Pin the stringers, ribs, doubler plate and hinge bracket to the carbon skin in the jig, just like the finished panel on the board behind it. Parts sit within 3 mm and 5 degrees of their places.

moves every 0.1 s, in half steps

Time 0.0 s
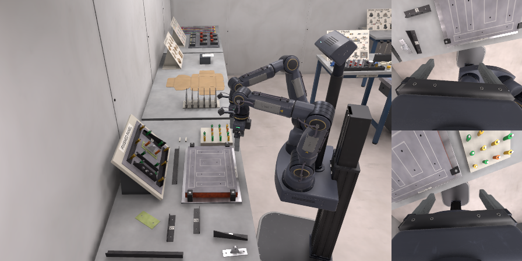C532 R547722625500600500530500595110e620644647 L543695537500600500531500595110e613643504

R502498500 L502498500
R502494500 L502494500
R502482500e500482500 L502482500e500482500
R502464500e500464500 L504464500e500464500
R504452500e500456500 L504452500e500456500
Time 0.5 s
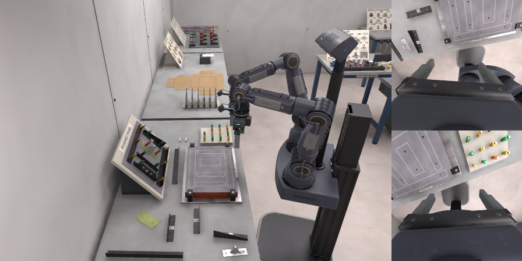C532 R547716625500600500530500595110e620641647 L543689537500600500531500595110e613639504

R504448500e502458500 L502446500e498458500
R502450500e500460500 L502450500e498460500
R502454500e500460500 L502456500e498458500
R502462500e498458500 L502460500e500458500
R502460500e498458500 L504460500e500458500
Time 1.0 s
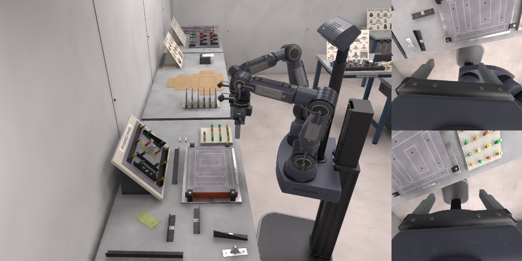C532 R547704625501600500530500595110e621629647 L543677537500600500531500595110e613628504

R502464500e498458500 L504464500e500458500
R502476500e498466500 L504476500e500466500
hold
hold
hold
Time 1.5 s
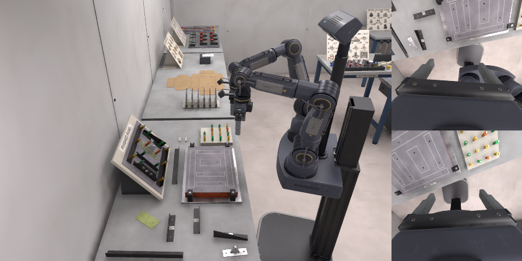C532 R547700625501600500530500595110e620623647 L543674537500600500531500595110e613621504

L502498500
R504498500
R496498504500500502500 L494500501500500502500
R483496510502502504500 L479502504502500504500
R461494520503506508500 L453506507503498506500
R436492529505508513500 L422514511503496510500
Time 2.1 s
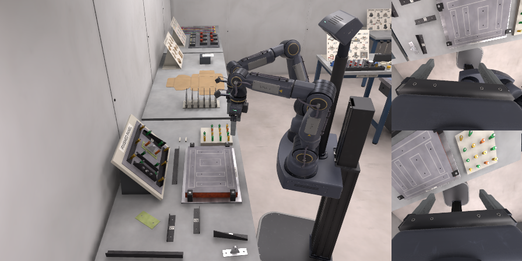C532 R541699628496600501533500594110e618624647 L535675538497600501530500595110e610621505

R415490536506510517500 L402518515504496515500
R407488539508510519500 L397518516504496517500
R407486539508512519500 L396516514504496517500
R405486539508512519500 L394514512504496517500
R405486539510512519500 L390514511504496517500
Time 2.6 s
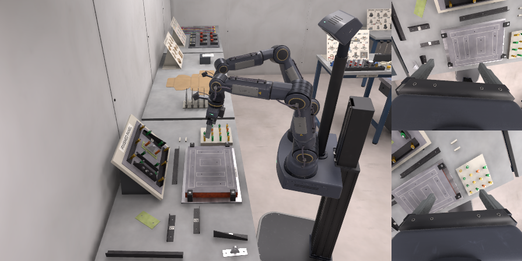C532 R518697637483598508542500591110e606629644 L510679541485599504527500596110e592623511

R403486541510512519500 L388516513504496517500
R411486538510510519500 L396516514504496517500
R421490535510510517500 L404514513504496517500
R440492529507508513500 L424510509503498512500
R461494520505504509500 L451508506501498508500
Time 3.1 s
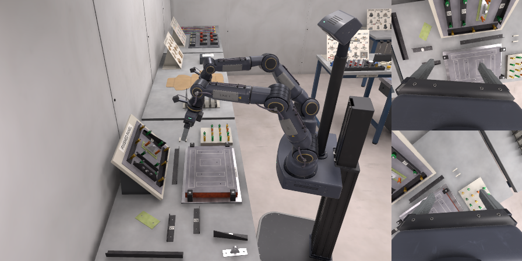C532 R496695646470594518550500587110e592639640 L484684544473596506524500597110e575629517

R480496512503502506500 L473504505501498506500
R496496504
hold
hold
hold
R502500500
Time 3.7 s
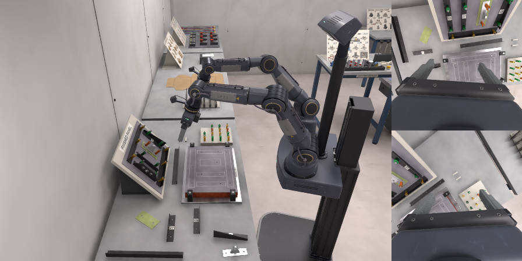C532 R493694647468593519551500586110e590640639 L480685545470595507523500597110e572631518

hold
R504498500 L506496501
hold
hold
hold
hold
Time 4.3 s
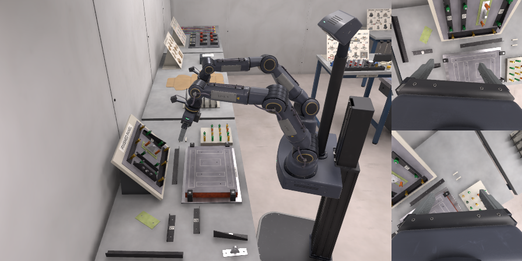C532 R493694647468593519551500586110e590640639 L480684545470595507523500597110e573630518

B504506500
B510516501
B517528502
B523538503
B528545503
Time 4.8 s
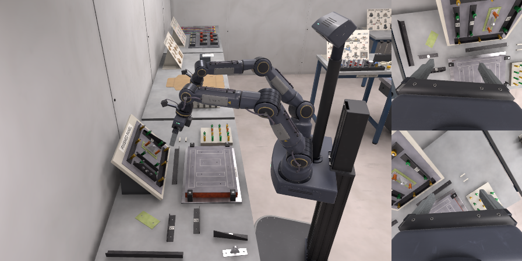C532 R481694637468593519550500587110e580640631 L469684534470595506522501598110e563631510

B532551503
B533553503
B533554503
B532552504
L504498500 B528546503
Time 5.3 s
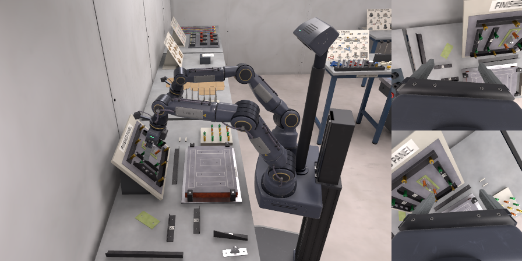C532 R455694612467593519549500587110e555640609 L444684510470595506521500598110e540630487

B523537502
B517527502
B510516502
hold
hold
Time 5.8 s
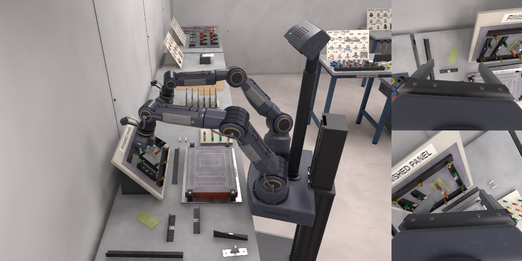C532 R446694604467593519549500587110e544640599 L436684501470595506521500598110e529630477

hold
hold
hold
hold
hold
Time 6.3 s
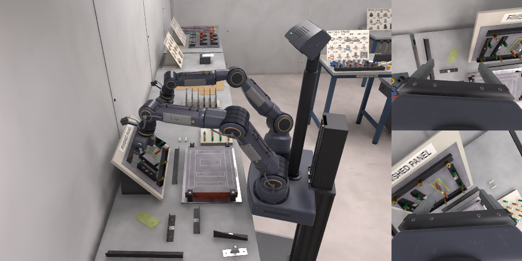C532 R446694604467593519549500587110e544640599 L436684501470595506521500598110e529631477

R511498505 L503510490500500498460
R523500513498500498500 L499526476498498496460
R540500523497500494500 L495548455499496494460
R557498533495500491500 L493564439497494490460
R570498540493500489500 L492576427497494488460
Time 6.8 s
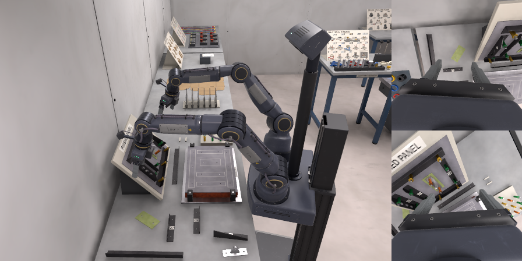C532 R455694610471594516549500587110e549636603 L434696491476597504517500598070e526633475

R575500545493500489500 L493580423497494488461
R577500545493500487500 L495580421497492488500
R575500543493500487500 L495576423497492490500
R575500545493500487500 L493574425497494490500
R577500547493500489500 L491572424497494488500
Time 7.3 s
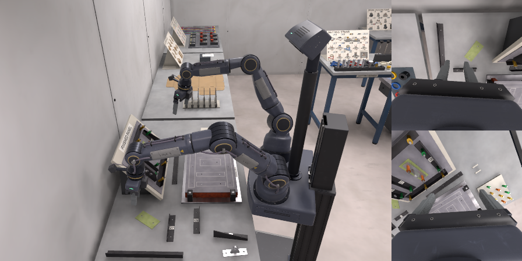C532 R474695622482598510548500588110e562629612 L432717470487599501511501599034e517642470

R577498545493500489500 L492572429499492488500
R579498546493500487500 L492576431499492488500
R579500546493500487500 L494582435499494490500
R575502543493500487500 L495584443499496492500
R575500545493500489500 L497588453499496494500
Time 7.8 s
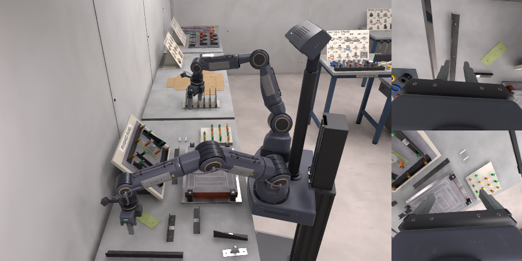C532 R494695634492600504548500588110e575626618 L430739453498600500506500600034e507658464

R575500545493502489500 L498590466499496494500
R566500538493502489500 L500586480
R551498530495500491500 L501580490
R534498520497500494500 L500558496
R523498513498500496500 L500538498
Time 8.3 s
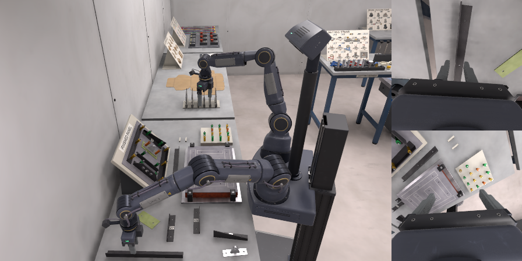C532 R508695642500600500549500587110e583624620 L429760448500600500504500600034e501671462

R511500505 L502516500
hold
hold
L502496500
L502500500500500500484
L500512500
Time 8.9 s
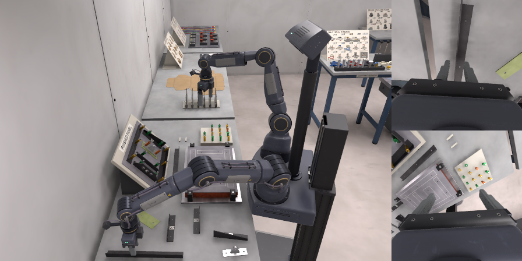C532 R508695643500600500549500587110e583624621 L429761448500600500505500600034e500672462

L500528500
L500538498
L500538498498500500500
L500530500
L502518500
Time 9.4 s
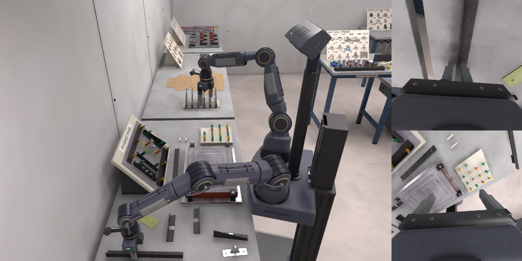C532 R508695642500600500549500587110e583624621 L428770448500600499505501600018e498678462

L504508500
hold
hold
L502498500500500500482
L502498500
hold
